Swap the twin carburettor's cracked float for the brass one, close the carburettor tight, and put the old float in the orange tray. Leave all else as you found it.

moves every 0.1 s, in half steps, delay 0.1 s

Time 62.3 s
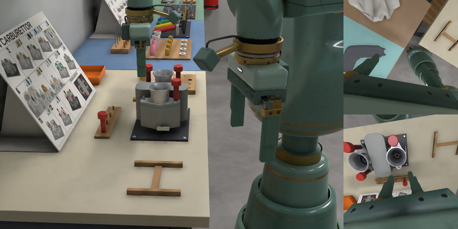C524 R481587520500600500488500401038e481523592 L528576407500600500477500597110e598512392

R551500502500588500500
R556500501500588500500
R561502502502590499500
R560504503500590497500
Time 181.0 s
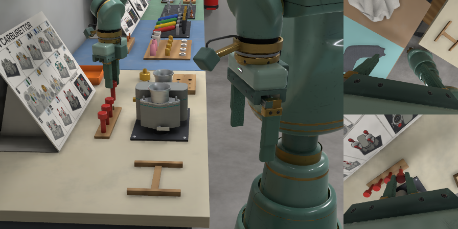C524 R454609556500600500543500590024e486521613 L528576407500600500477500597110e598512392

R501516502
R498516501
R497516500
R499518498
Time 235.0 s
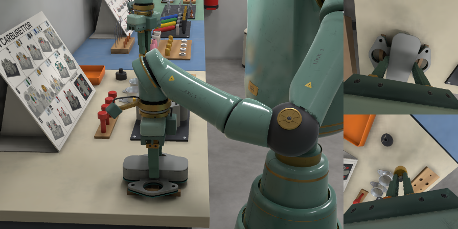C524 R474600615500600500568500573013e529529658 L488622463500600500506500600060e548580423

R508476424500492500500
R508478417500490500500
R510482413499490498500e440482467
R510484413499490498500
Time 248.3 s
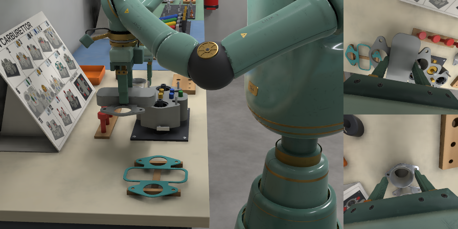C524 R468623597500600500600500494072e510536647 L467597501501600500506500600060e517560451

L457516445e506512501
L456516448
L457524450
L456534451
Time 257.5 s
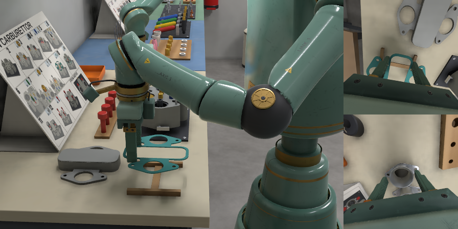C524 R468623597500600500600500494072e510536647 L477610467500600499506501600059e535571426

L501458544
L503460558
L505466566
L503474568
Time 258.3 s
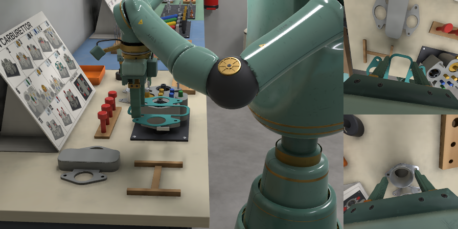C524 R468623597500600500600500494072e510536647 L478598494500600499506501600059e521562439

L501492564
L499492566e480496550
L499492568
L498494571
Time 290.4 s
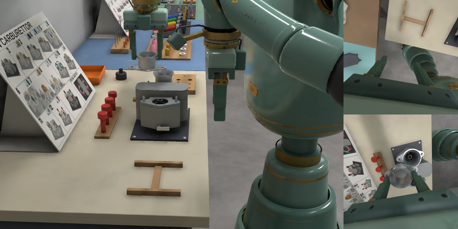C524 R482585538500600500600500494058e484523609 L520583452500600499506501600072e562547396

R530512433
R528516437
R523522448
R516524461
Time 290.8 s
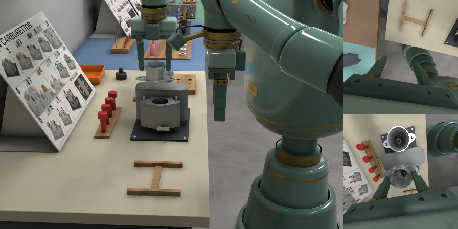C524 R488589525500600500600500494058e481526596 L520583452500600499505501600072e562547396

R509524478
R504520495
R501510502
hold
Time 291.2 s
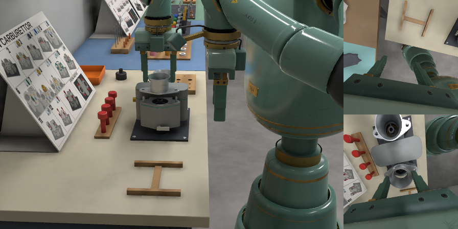C524 R489593521500600500600500494058e481529593 L520583452500600499506501600072e562547396

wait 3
R500500500
hold
hold
R502500499
R502502499
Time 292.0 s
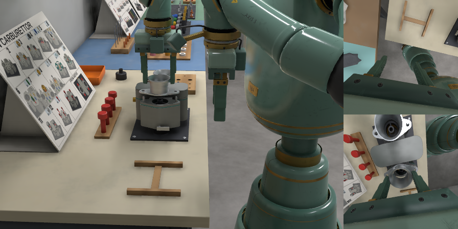C524 R489594521500600500600500494058e481529593 L520583452500600499505501600072e562547396

R502506499
R502508499
R502510499
R502510499
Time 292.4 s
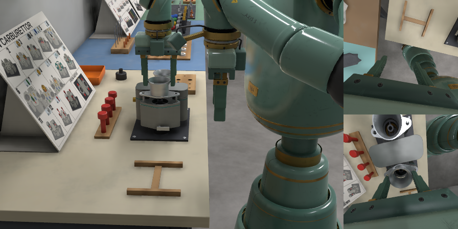C524 R489596521500600500600500494058e480531592 L520583452500600499505501600072e562547396

R502510499
R500510500
R500512500
R501512502
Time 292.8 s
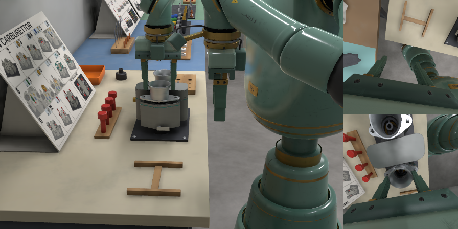C524 R489599520500600500600500494058e481532592 L520583452500600499505501600072e562547396

R500508500
R500506500
hold
hold
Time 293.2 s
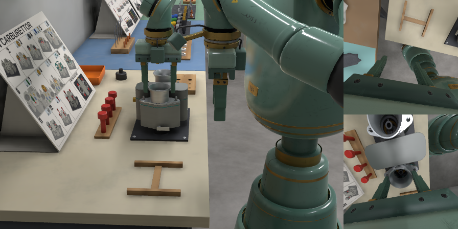C524 R489600521500600500600500494058e481533592 L520583452500600499505501600072e562547396

R500502500500500500515
R500502500500500500514
hold
R501500502
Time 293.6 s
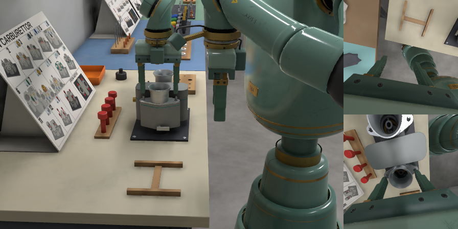C524 R489600520500600500600500494072e481533592 L520583452500600499505501600072e562547396

hold
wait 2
R500488500
R500478500
R500472500
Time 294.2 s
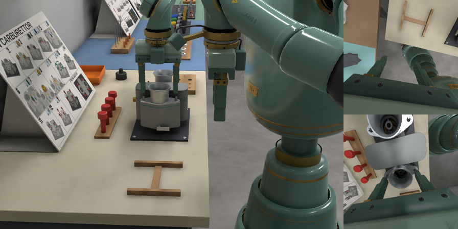C524 R489598521500600500600500494072e481532592 L520583452500600499505501600072e562547396

R500472500500498500503
R492474499500490500500
R482480499500482500495
R472486499500472500500
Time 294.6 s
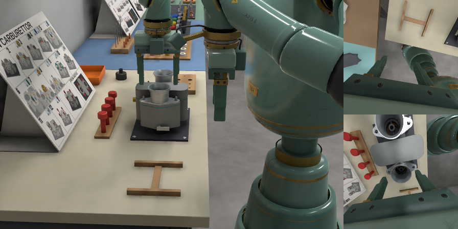C524 R487593520500600500600500499074e480528592 L520583452500600499505501600072e562547396

R466490498500466500495
R465494496500466500500
R469500496500468500495
R470502497500470500500
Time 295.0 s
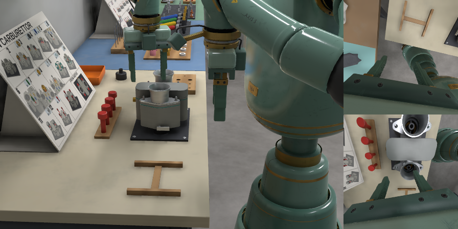C524 R479591520501600500596499526060e480525591 L520583452500600499505501600072e562547396

R472502499500472500495
R472502499498472501500
R472504499498470501496
R471508502501470502500
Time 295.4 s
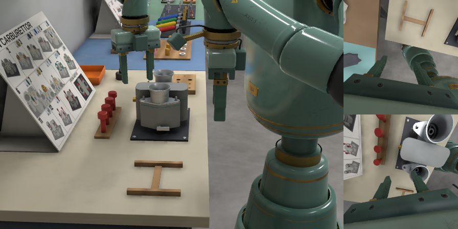C524 R473592519501600499588500547051e480524590 L520583452500600499505501600072e562547396

R471510502501472502497
R471510502500472500500
R471512502500472500497
R470514500498472501500
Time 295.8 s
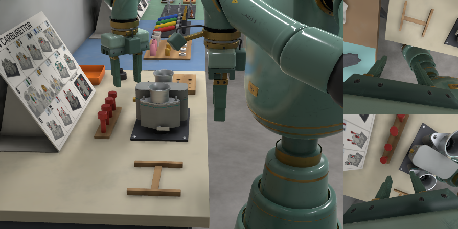C524 R466595520501600500576499565045e480524589 L520583452500600499505501600072e562547396

R469516498498470501496
R463522498500468500500
R458528497500464500500
R458534497500466500500
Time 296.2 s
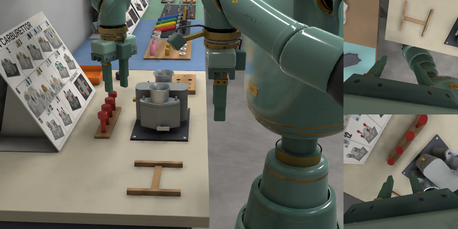C524 R459599519501600500560500580041e480527586 L520583452500600499505501600072e562547396

R463540498501470502497
R474546499500480503500
R486546498498490501500
R494542499
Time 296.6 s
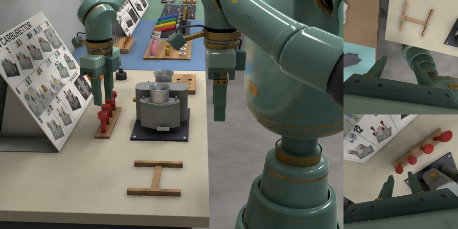C524 R452610519501600500544500590038e480532582 L520583452500600499506501600072e562547396

R497536500
R500530500
R502522499
R500510500
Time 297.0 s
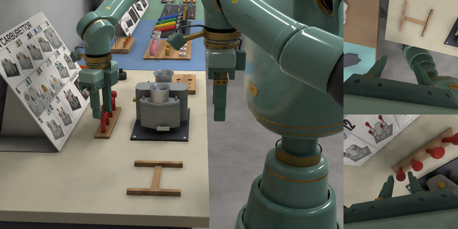C524 R452616519501600500544500590038e481537580 L520583452500600499506501600072e562547396

hold
hold
hold
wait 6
R501500502500500500495
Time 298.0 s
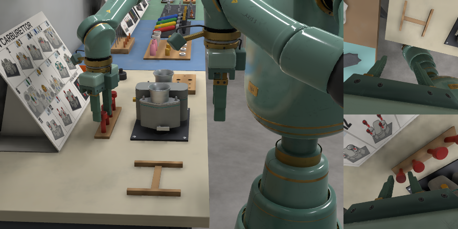C524 R452617519500600500544500590038e481537580 L520583452500600499505501600072e562547396

hold
hold
hold
R501500502500500500493
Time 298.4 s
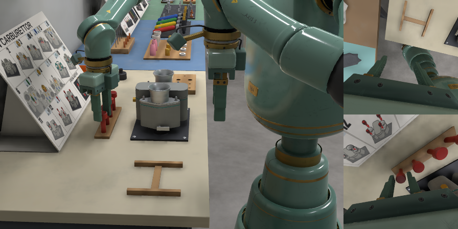C524 R452617519501600500544500590026e481537580 L520583452500600499505501600072e562547396

hold
R502498499500500500493
R502498499
hold
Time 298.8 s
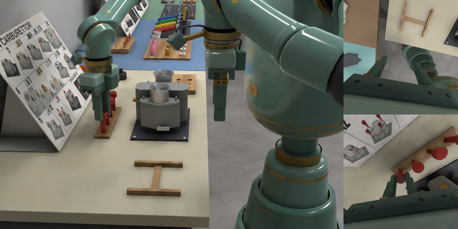C524 R452617519500600500544500590024e481537580 L520583452500600499506501600072e562547396

hold
R500498500500500500493
R500498500500500500504
R500490500500498500500
R500480500
R500470500500496500500
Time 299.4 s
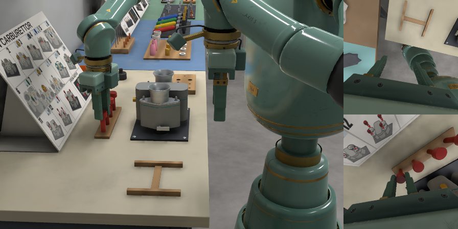C524 R452614519500600500543500591023e481536580 L520583452500600499505501600072e562547396

R500464500500492500500
R503460500500486500500
R504462502500482500500
R508466501500476500500
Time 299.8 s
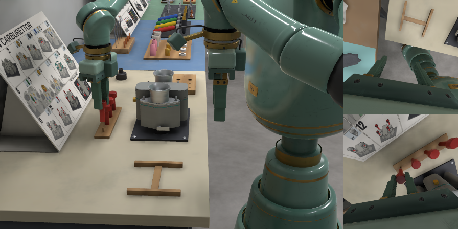C524 R452606519500600500532500595023e480530582 L520583452500600499505501600072e562547396

R511470502500470500500
R517472502500468500500
R520476503502466499500
R520476503502464499500
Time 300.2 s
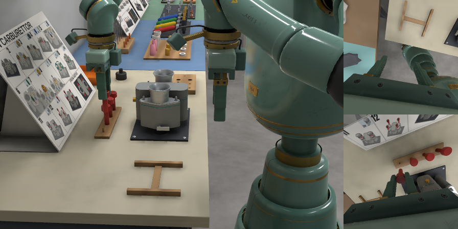C524 R455601519500600500510500599023e480525584 L520583452500600499505501600072e562547396

R521476502500466500500
R520476503500468500500
R520476503499468498500
R520476503499468498500
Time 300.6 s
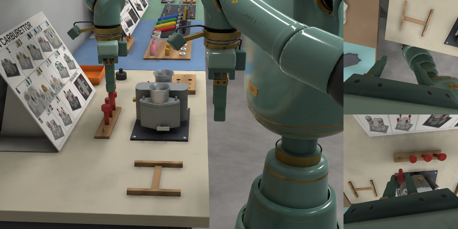C524 R459596520500600500485500599023e481521586 L520583452500600499505501600072e562547396

R522474503500470500500
R525476504500470500500
R527478502500468500500
R527482502502468499500
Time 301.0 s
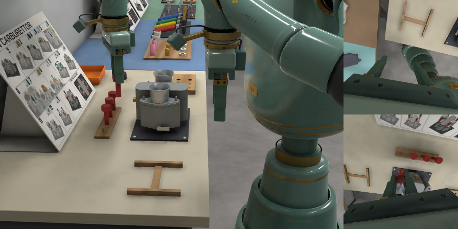C524 R464591520500600500462500592023e481517588 L520583452500600499505501600072e562547396

R524486502502470499500
R524492502500470500500
R525496504500468500500
R525498504500468500500
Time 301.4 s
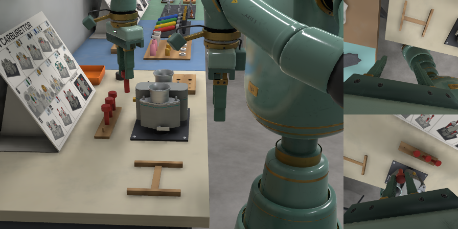C524 R470589521500600500441500581023e482514589 L520583452500600499505501600072e562547396

R527498502500468500500e500502507
R528500504500468500500
R528500504500470500500
R524500505500474500500
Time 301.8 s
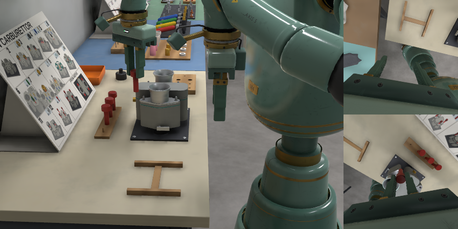C524 R475589521500600500423500564023e482514591 L520583452500600499505501600072e562547396

R518500504502480499500
R514506502502486499500
R510510500500490500500
hold
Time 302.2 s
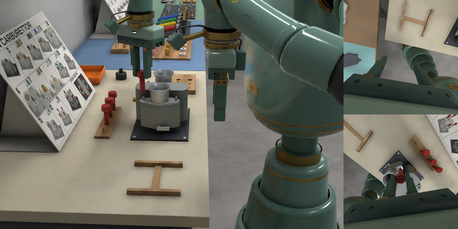C524 R478590522500600501416500554023e482514591 L520583452500600499505501600072e562547396

hold
R501500502
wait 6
R500500500
R500504500
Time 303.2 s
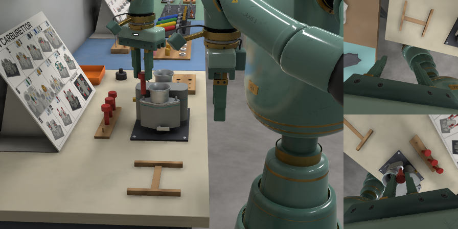C524 R478591522500600501416500554023e482515591 L520583452500600499505501600072e562547396

R502508499
R502508499
R500508500
R501510502
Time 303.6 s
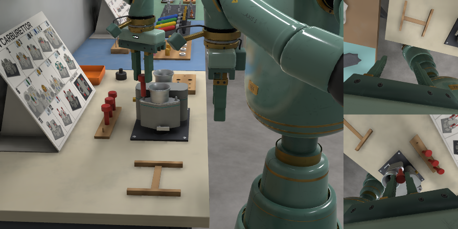C524 R478593522500600501416500554023e481516590 L520583452500600499505501600072e562547396

R501508502
R500504500
hold
hold
R500502500500514500500
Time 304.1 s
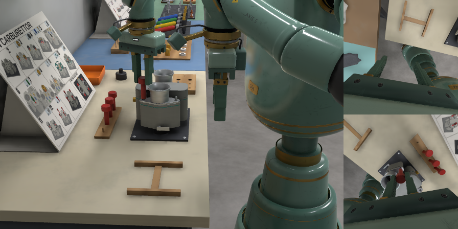C524 R479594522500600501416500554023e481516590 L520583452500600499505501600072e562547396

R500502500500532500500
R500502500498550501500
R500502500498566501500
R500502500500586500500
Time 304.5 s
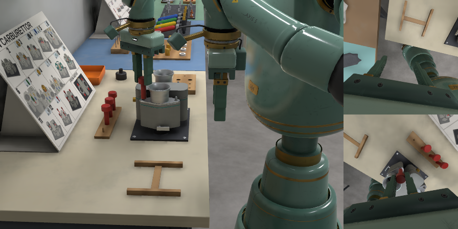C524 R479594522500600500434500575023e481518591 L520583452500600499505501600072e562547396

R500502500500600500500
R500502500500606500500
R500502500500608500500
R500502500500608500500
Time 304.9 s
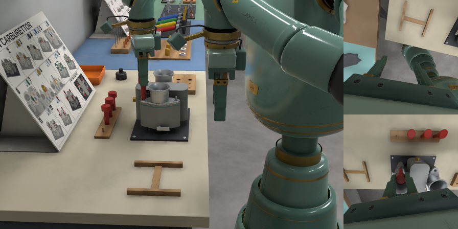C524 R479594522500600500503500600023e481521591 L520583452500600499505501600072e562547396

R500502500500608500500
R500502500498608501500
R500502500500608500500e498530507
R500502500500608500500
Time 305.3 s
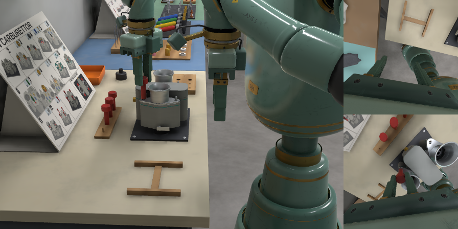C524 R479594522500600500574500567023e481526593 L520583452500600499505501600072e562547396

R500500500498608501500
R500500500498608501500
R500500500500608500500
R500500500500606500500
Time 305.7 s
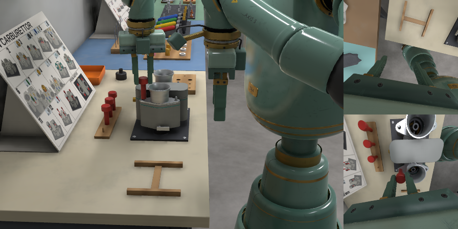C524 R479594521500600500600500492023e481531593 L520583452500600499505501600072e562547396

R500500500500606500500
R499500498500606500500e504534502
R499502498500606500500
R500502500498606501500
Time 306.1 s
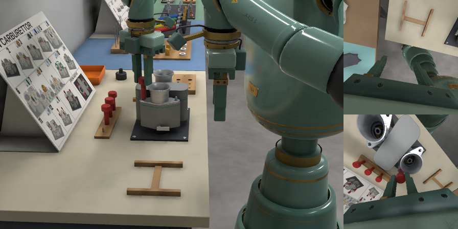C524 R479594521500600500556500417023e481538594 L520583452500600499505501600072e562547396

R500502500498606501500
R500502500500608500500
R500502500500608500500
R500502500500606500500
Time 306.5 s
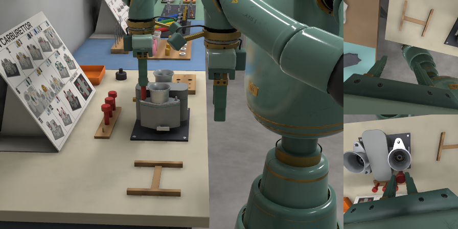C524 R478594521500600500488500401023e482544594 L520583452500600499505501600072e562547396

R499502498500606500500
R499502498500606500500e503516498
R499502498500606500500e502506499
R499502498500606500500e500500500
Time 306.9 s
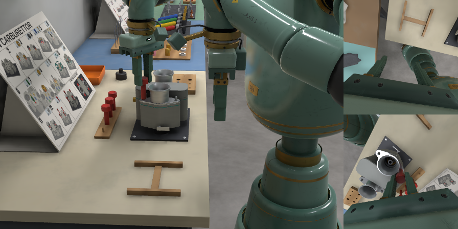C524 R478594522500600501420500440023e483547593 L520583452500600499506501600072e562547396

R499502498498606501500
R499502498498606501500
R499502498500604500500
R500502500500592500500
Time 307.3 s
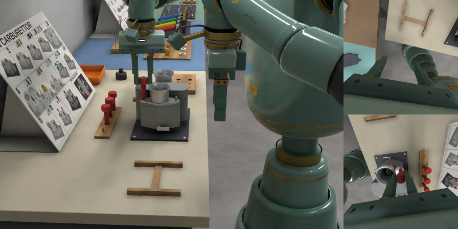C524 R478594522500600501401500516023e484551592 L520583452500600499505501600072e562547396

R500502500498576501500
R499502498498556501500
R499502498498538501500
R499502498498520501500
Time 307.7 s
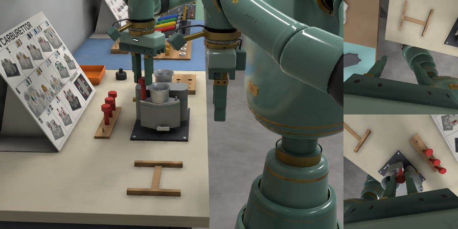C524 R479594522500600501424500565023e485555592 L520583452500600499505501600072e562547396

R499502498500506500500
hold
hold
R500500500500500500515
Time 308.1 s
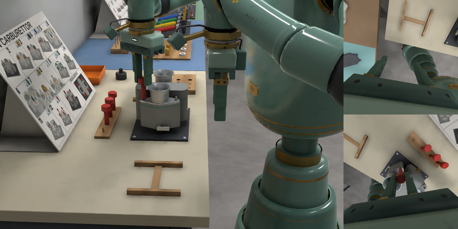C524 R479594522500600501426500567023e485555592 L520583452500600499505501600072e562547396

R500500500500496500513
R502500499500476500500
R502498499500452500500
R503496500498424501500
